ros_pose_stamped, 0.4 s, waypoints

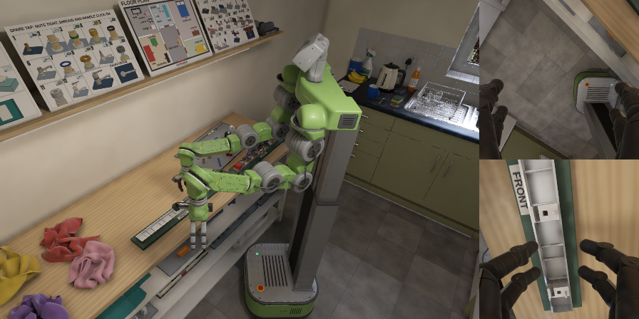R 566 -2 945, 1 -1 -100, 69 -72 1, 48, tips 18 -32 147, 18 32 146, -18 31 146, -18 -32 146. L 480 423 1146, 0 0 -100, 0 -100 0, 126, tips 18 74 147, 18 -74 147, -18 -74 147, -18 74 147. Base. Camera 411 1206 2068, -6 -80 -60, -100 4 5
right_pose: {position: {x: 0.5660, y: -0.0021, z: 0.9452}, orientation: {x: 0.927, y: 0.374, z: 0.003, w: 0.005}}
right_gripper: {position: 0.0483}
right_thumb: {thumb_x: 0.0183, thumb_y: -0.0319, thumb_z: 0.1471}
right_index: {index_x: 0.0184, index_y: 0.0324, index_z: 0.1462}
right_middle: {middle_x: -0.0184, middle_y: 0.0315, middle_z: 0.1465}
right_ring: {ring_x: -0.0184, ring_y: -0.0316, ring_z: 0.1462}
left_pose: {position: {x: 0.4804, y: 0.4231, z: 1.1458}, orientation: {x: 1.000, y: 0.000, z: -0.001, w: 0.001}}
left_gripper: {position: 0.1261}
left_thumb: {thumb_x: 0.0184, thumb_y: 0.0740, thumb_z: 0.1466}
left_index: {index_x: 0.0184, index_y: -0.0741, index_z: 0.1465}
left_middle: {middle_x: -0.0184, middle_y: -0.0741, middle_z: 0.1465}
left_ring: {ring_x: -0.0184, ring_y: 0.0741, ring_z: 0.1465}
base: {forward: 0.0000, left: 0.0000, turn_left: 0.000}

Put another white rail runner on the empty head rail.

right_pose: {position: {x: 0.5091, y: -0.1576, z: 0.9451}, orientation: {x: 0.988, y: 0.157, z: -0.002, w: 0.003}}
right_gripper: {position: 0.0486}
right_thumb: {thumb_x: 0.0183, thumb_y: -0.0317, thumb_z: 0.1471}
right_index: {index_x: 0.0184, index_y: 0.0325, index_z: 0.1461}
right_middle: {middle_x: -0.0184, middle_y: 0.0313, middle_z: 0.1466}
right_ring: {ring_x: -0.0184, ring_y: -0.0312, ring_z: 0.1463}
left_pose: {position: {x: 0.4800, y: 0.4222, z: 1.1463}, orientation: {x: 1.000, y: 0.000, z: 0.000, w: 0.000}}
base: {forward: 0.0000, left: 0.0001, turn_left: 0.000}
